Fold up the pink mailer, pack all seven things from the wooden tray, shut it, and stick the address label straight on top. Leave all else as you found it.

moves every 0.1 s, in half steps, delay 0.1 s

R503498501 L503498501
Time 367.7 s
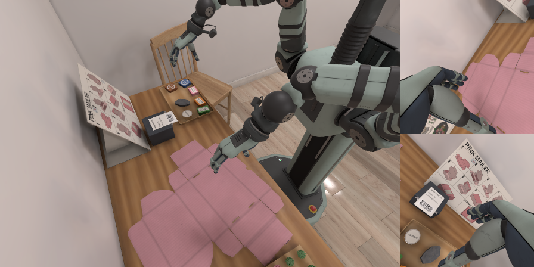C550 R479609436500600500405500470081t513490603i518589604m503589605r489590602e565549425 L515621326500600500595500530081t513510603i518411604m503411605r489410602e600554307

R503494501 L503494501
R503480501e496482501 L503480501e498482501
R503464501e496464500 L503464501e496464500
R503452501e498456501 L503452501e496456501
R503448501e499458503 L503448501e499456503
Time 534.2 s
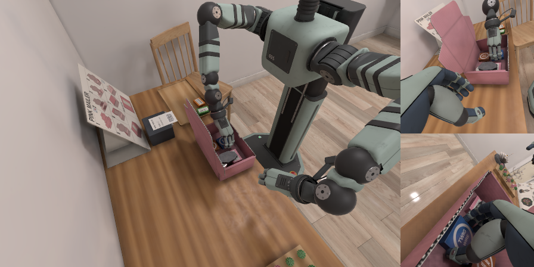C550 R519676386500600500544500410050t512505604i518567605m503568605r489569601e504574453 L549638319517591539591500459031t513482604i518440605m503439605r490438602e614568331

Rt499500500r500499500
Rt499500500i500501500m500502500r500500499
Rt500499500i500501500r500501500
Rt500498500i500503500m500503500r500503500
Rt501494500i500509500m500508500r500509500
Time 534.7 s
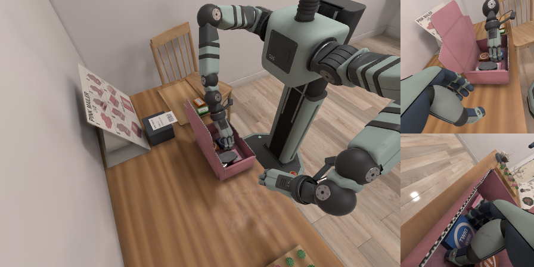C550 R518677386500600500544500410054t511503604i518569605m503571605r489570601e504575453 L549638319517591539591500459031t513482604i518440605m503439605r490438602e614568331

Rt501494500i500510500m500509500r500510500
Rt501496500
Rt501500500
hold
hold
hold
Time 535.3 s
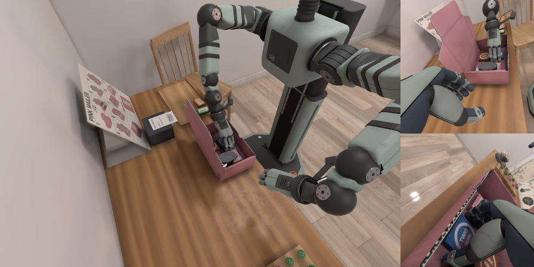C550 R518677386500600500543500410068t512499604i518580605m503580605r489580602e504575453 L549638319517591539591500459031t513482604i518440605m503439605r490438602e614568331

hold
hold
R500498504
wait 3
R499462503
R498424505t500502500i500498500m500498500r501497501e504450526
R494404511500504500500t500505500i500495500m500495500r501494501
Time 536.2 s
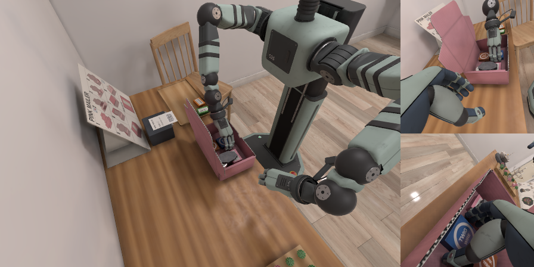C550 R518671386500600500543500410068t512499604i518580605m503580605r489580602e505569456 L549638319517591539591500459031t513482604i518440605m503439605r490438602e614568331

R488404520500510500500t500505500i500495500
R477434535500522500500t500505500i500495500m500495500r500496500
R466472550500534500500i500498500m500499500
R461490554499538498500t500509500i500495500m500497500
R462492556500538500500t500501500i500499500m500499500r500499500
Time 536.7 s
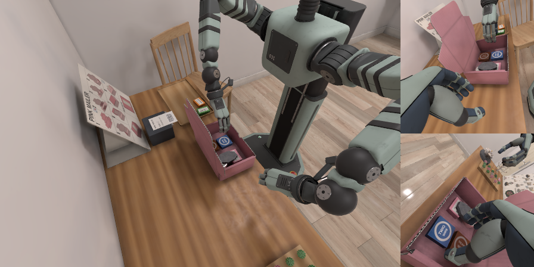C550 R512655395500600500525500403056t513505604i518573605m503574605r490574602e505556470 L549638319517591539591500459031t513482604i518440605m503439605r490438602e614568331

R464494555500538500500
R462496556500538500500
R463498560500538500500
R467498563500538500500
R467500564500538500500
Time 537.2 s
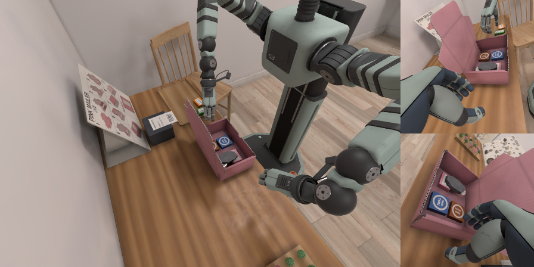C550 R502654410500600500489500401054t512506604i518572605m503573605r490573602e505552483 L549638319517591539591500459031t513482604i518440605m503439605r490438602e614569331

R469504564501540502500
R473504562501538502500
R476504563500538500500
R482506563500538500500
R487508565500538500500e501498525
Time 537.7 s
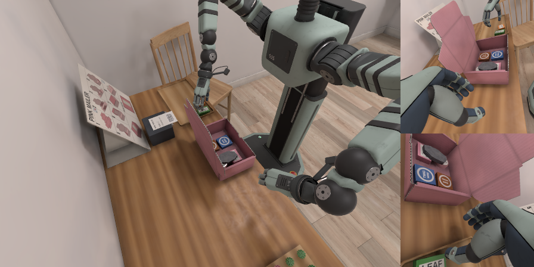C550 R494655427500600500454500411054t512506604i518572605m503573605r490573602e505549492 L549638319517591539591500459031t513482604i518440605m503439605r490438602e614569331

R488508567500538500500e501498525
R489510569500538500500e504496520
R490510568500538500500e505496513
R490510568502538499500e504496509
R491510559502532499500
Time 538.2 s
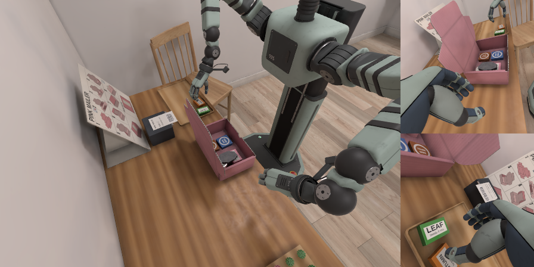C550 R491657445500600499426500433054t512506604i518572605m503573605r490573602e506548498 L549638319517591539591500459031t513482604i518440605m503439605r490438602e614569331

R492510546501526502500
R495506526
R497502510500504500500
hold
hold
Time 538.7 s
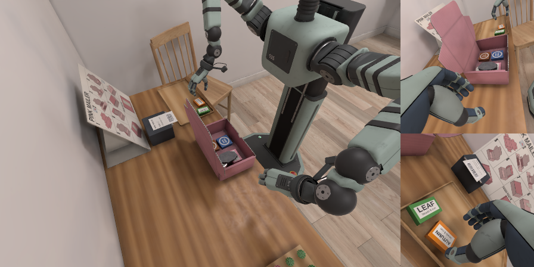C550 R490659452500600500416500446054t512506604i518572605m503573605r490573602e506548498 L549638319517591539591500459031t513482604i518440605m503439605r490438602e614569331

R497524497500496500500
R493546492500494500500
R493552494500494500500
R497546499
R503538503
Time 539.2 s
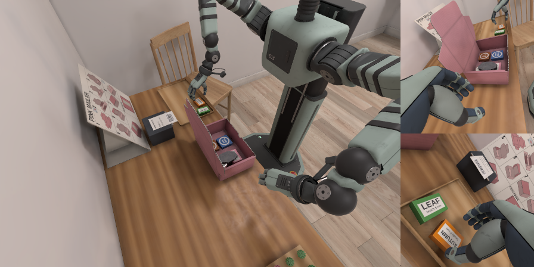C550 R488670451500600500418500442054t512506604i518572605m503573605r490573602e499558496 L549638319517591539591500459031t513482604i518440605m503439605r490438602e614569331

R505532502
R500522500
R492508497
R489500494
R488500492
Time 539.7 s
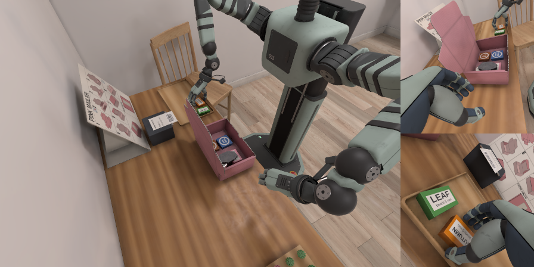C550 R487674450500600500418500442054t512506604i518572605m503573605r490573602e496563494 L549638319517591539591500459031t513482604i518440605m503439605r490438602e614569331

R491508495
R495512498
R496508500
hold
hold
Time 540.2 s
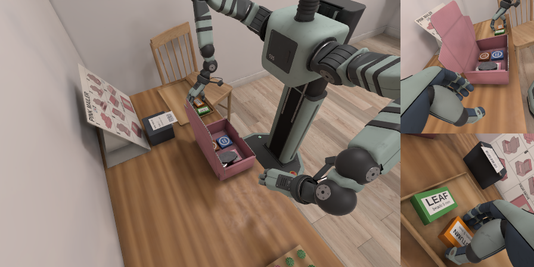C550 R485676449500600500418500442054t512506604i518572605m503573605r490573602e496564493 L549638319517591539591500459031t513482604i518440605m503439605r490438602e614569331

Rt500502500i500498500m500498500r500499500
Rt500505500i500495500m500495500r500495500
Rt500508500i500491500m500492500r500492500
Rt500511500i500490500m500490500r500490500
Rt500502500i500499500m500499500r500494500
Rt500507499i500497499m500499499r500495500
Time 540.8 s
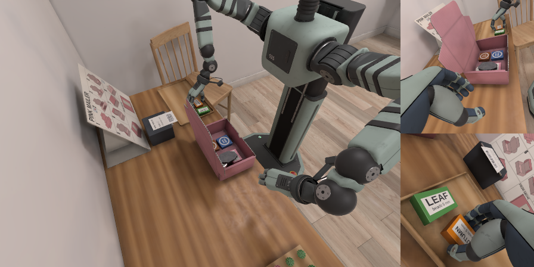C550 R485676449500600500418500442038t512513605i518564605m503564605r490564602e496564493 L549638319517591539591500459031t513482604i518440605m503439605r490438602e614569331

Rt501513498i500493499m500498499
Rt501517497i500491499m500496499
Rt501515497r500496499
Rt501517497i500489498m500495500
Ri499488498
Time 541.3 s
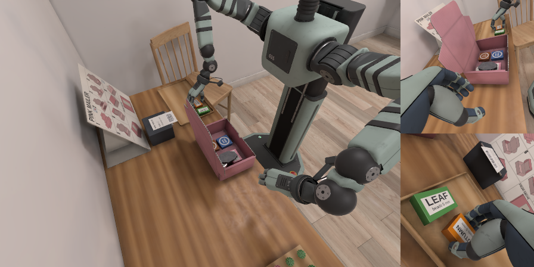C550 R485676449500600500418500442036t513516604i518564605m503564605r490562602e496564493 L549638319517591539591500459031t513482604i518440605m503439605r490438602e614569331

hold
Rt500517496
R503494501500498500500
R504464500
R507434495500494500500
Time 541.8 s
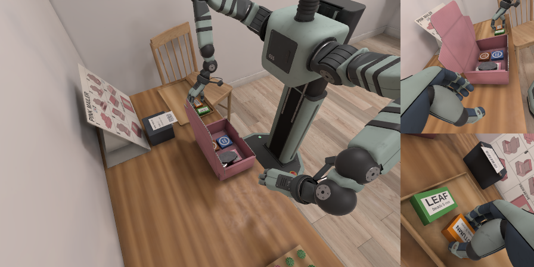C550 R486673448500600500419500442035t513515605i517563605m503563605r490562602e497562494 L549638319517591539591500459031t513482604i518440605m503439605r490438602e614569331

R511430474500482500500
R516446453500470500500
R518462443500464500500
R518470441500462500500e507492495
R520474441500462500500
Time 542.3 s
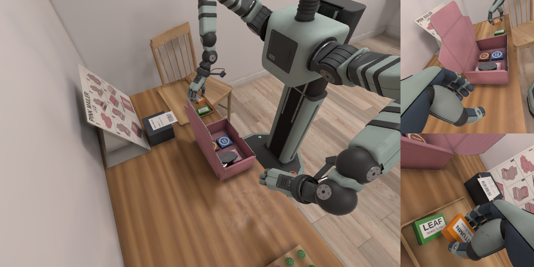C550 R489661438500600501434500425035t513515604i517563605m503563605r489562602e503552494 L549638319517591539591500459031t513482604i518440605m503439605r490438602e614569331

R518476441498462501500
R518480441497462499500
R515482440499462498500
R516484438500464500500
R518488437500464500500
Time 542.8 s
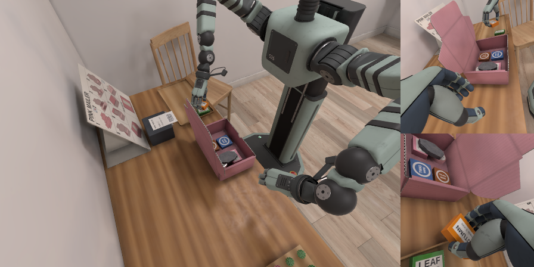C550 R493655421500600500465500406035t513515604i517563605m503563605r489562602e504552488 L549638319517591539591500459031t513482604i518440605m503439605r490438602e614569331

R521490438500462500500
R520492441498462501500t499517496i501489498m501496498
R519494439497464499500
R516496438499464498500
R516498436500464500500
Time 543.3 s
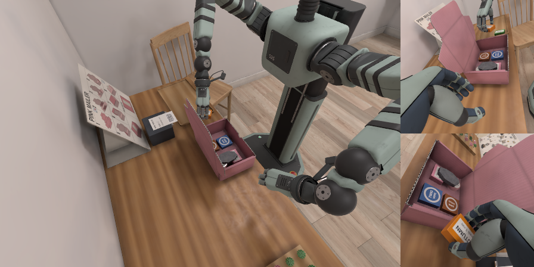C550 R498653403500600500499500400035t512515604i518563605m504563604r490562602e504555476 L549638319517591539591500459031t513482604i518440605m503439605r490438602e614569331

R517502433498462501500
R517502435498462501500
R518504437498464501500
R517522444498468501500
R513546456500474500500
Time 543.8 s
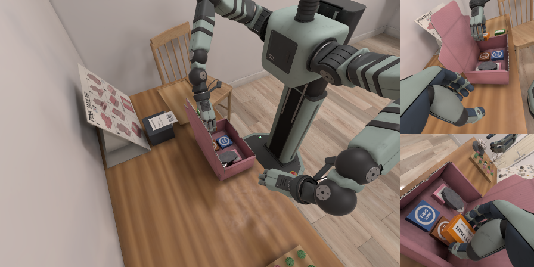C550 R503656383500600500537500407035t512515604i518563605m504563604r490562602e505564461 L549638319517591539591500459031t513482604i518440605m503439605r490438602e614569331

R508566476500484500500
R502572495
R501558502
R501536504t501513498i499493499m500497500r500498500
R503516503t500505500i500498500m500499500r500499500
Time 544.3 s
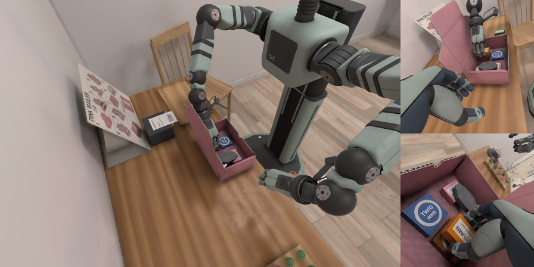C550 R504671379500600500543500410035t512515604i518563605m504563604r490562602e503577454 L549638319517591539591500459031t513482604i518440605m503439605r490438602e614568331

Rt500499500i500501500m500501500r500501500
hold
Ri500501500m500501500r500501500
Rt500499500i500501500m500501500r500501500
Rt500497500i500503500m500503500r500503500
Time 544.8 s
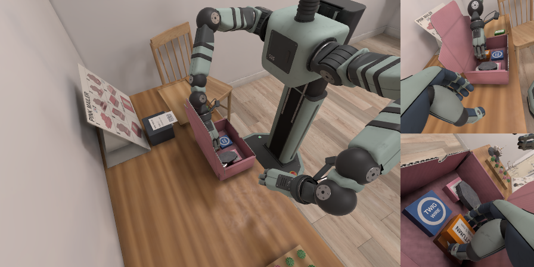C550 R504672379500600500543500410039t512513605i518565606m504564605r490563602e503578453 L549638319517591539591500459031t513482604i518440605m503439605r490438602e614569331

Rt500496500i500503500m500503500r500504500
Rt500497500i500503500r500504500
Rt500499500r500503500
hold
Rt501501500
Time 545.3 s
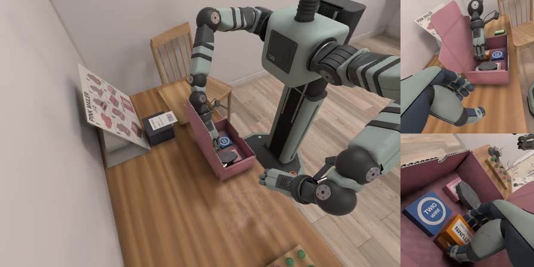C550 R504672380500600500543500410046t513510605i518568606m504568606r489568602e503578453 L549638319517591539591500459031t513482604i518440605m503439605r490438602e614569331

Rm500501501
Ri499500500
hold
R501492502
R501464504
R502432506t500498500i500502500m500502500r500502500
R497414520t500496500i500504500m500504500r500505500e502442533
R493422542500502500500e498444548
R486450568
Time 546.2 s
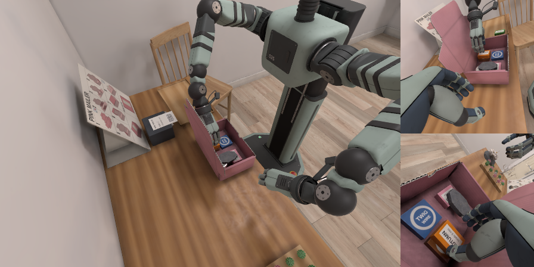C550 R503658382500600500543500410050t513508605i517571606m504571606r489571602e504565461 L549638319517591539591500459031t513482604i518440605m503439605r490438602e614569331

R478482591500504500500
R476494602500506500500
R477492604499506498500
R480492602
R483498604502504499500
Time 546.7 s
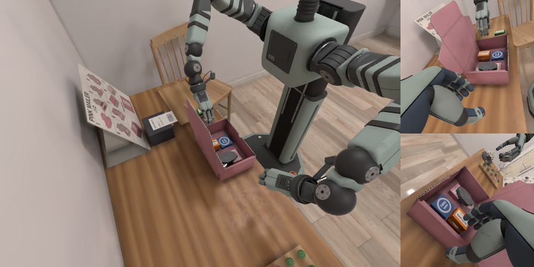C550 R498653407500600499539499408053t513507605i517572606m504572606r489573602e502556481 L549638319517591539591500459031t513482604i518440605m503439605r490438602e614569331

R486506600502506499500
R491516596500506500500
R495522590500504500500
R498522576e495508552
R501514545
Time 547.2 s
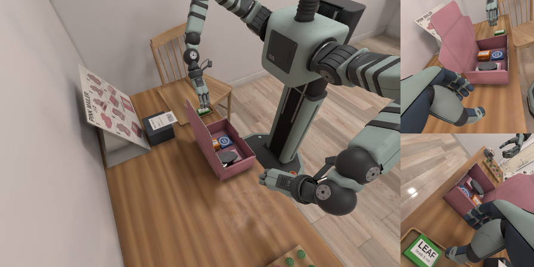C550 R495657434500600499535499406053t513507605i517572606m504572606r489573602e501555499 L549638319517591539591500459031t513482604i518440605m503439605r490438602e614569331

hold
R501500502503502501500
hold
R501498502500500500500
hold
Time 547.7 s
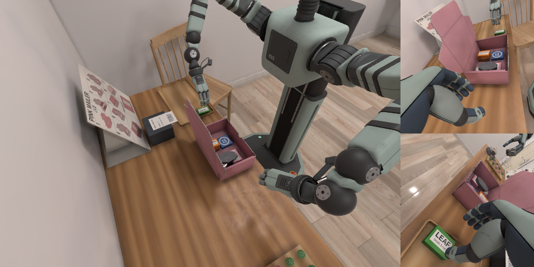C550 R495658436500600500534500406053t513507605i517572606m504572606r489573602e501555500 L549638319517591539591500459031t513482604i518440605m503439605r490438602e614569331

hold
R500528504500502500500
R498554507
R498556507500502500500
R500546504498502501500
